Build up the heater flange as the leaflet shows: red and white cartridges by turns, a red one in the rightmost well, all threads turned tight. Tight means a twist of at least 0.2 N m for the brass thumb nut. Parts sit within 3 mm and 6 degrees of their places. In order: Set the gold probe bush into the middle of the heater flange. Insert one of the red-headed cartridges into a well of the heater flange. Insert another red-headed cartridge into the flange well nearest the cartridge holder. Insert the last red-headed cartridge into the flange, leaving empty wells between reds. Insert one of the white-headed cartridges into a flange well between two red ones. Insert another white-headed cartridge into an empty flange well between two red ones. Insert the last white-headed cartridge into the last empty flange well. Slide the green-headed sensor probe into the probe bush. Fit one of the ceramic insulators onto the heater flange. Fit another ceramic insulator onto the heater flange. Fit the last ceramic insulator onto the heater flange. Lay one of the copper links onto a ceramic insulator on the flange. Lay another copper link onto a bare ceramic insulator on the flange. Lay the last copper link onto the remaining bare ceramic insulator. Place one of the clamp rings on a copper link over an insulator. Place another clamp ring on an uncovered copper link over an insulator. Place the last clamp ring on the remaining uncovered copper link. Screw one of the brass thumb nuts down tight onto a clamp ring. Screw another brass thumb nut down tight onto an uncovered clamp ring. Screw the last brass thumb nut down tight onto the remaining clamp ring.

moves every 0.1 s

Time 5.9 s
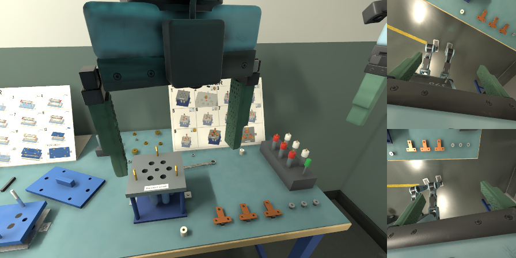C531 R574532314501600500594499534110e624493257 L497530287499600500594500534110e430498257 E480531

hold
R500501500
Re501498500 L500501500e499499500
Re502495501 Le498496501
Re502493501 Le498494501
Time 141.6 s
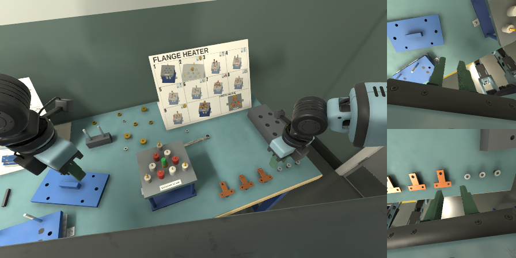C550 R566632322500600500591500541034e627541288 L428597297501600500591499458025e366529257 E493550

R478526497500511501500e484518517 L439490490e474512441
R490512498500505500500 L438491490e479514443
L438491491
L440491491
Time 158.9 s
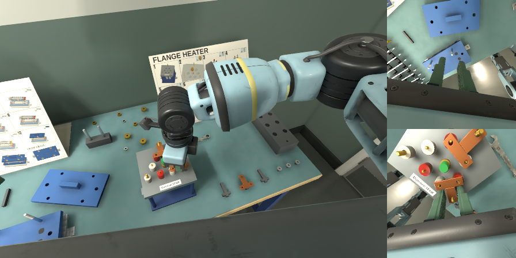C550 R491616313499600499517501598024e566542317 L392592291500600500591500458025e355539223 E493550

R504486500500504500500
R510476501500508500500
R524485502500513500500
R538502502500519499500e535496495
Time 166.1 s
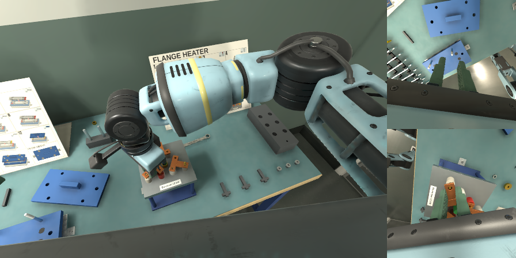C550 R471612306500600499424501565017e545541315 L392592291500600500591500458025e355539224 E493550

hold
R500504500
R500507500
R500509500
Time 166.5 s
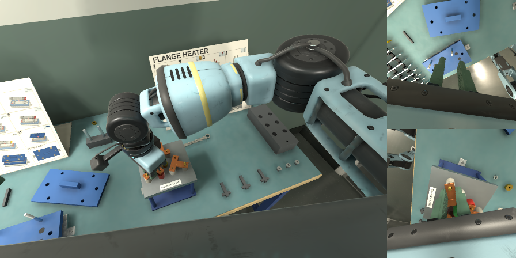C550 R471614306500600499424501565017e545542315 L392592291500600500591500458025e355539224 E493550

R500508500
R500505500
hold
hold
R500502500500500500510
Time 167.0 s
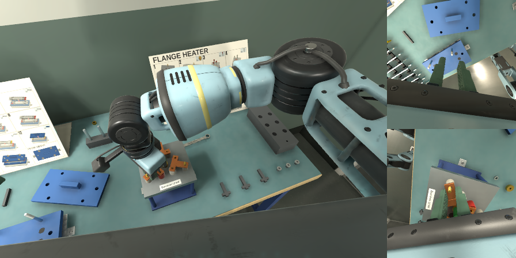C550 R471616306499600499424500565017e545543315 L392592291500600500591500458025e355539224 E493550

R500502500500500500507
hold
hold
R503490500500502500500 L500500500
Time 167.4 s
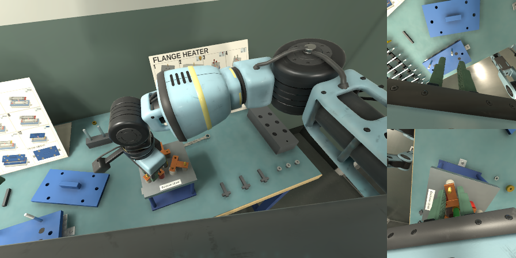C550 R471616306499600499424500565024e545544315 L392592291500600500591500458025e355539224 E493550

R509475502500504500500
R522471505500506500500e523479503
R539480508500509500500e540482504
R552494510500511500500e551491503
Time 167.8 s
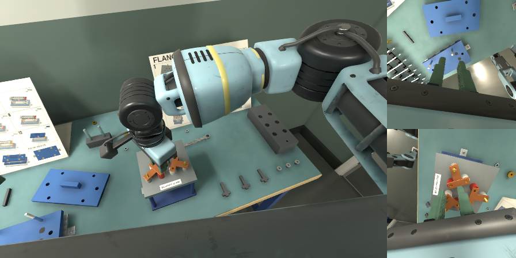C550 R480606308499600499431500572024e556537317 L392592291500600500591500458025e355539224 E493550

R559505512499513500500e557499501
R560510512499515499500
R560512512500517499500
R559511512501517499500
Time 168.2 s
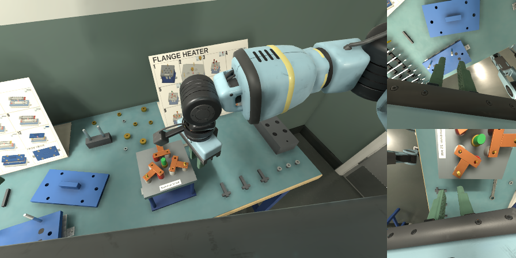C550 R503609312499600499446501584024e581537315 L392592291500600500591500458025e355539223 E493550

R560512512500518499500e555503482
R560513512500518500500e554503478
R560513512500518500500e552504474
R560513511500518499500
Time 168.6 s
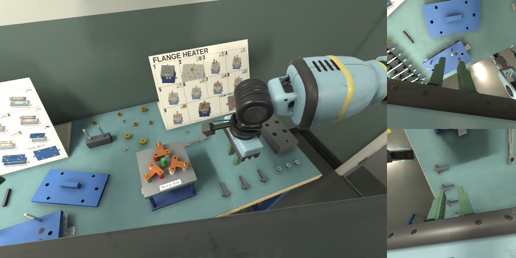C550 R532615318499600499474501596024e605539306 L392592291500600500591500458025e355539224 E493550

R560511512500518499500
R559513511500516499500
R559513512500515499500
R557517511500515500500e529505469
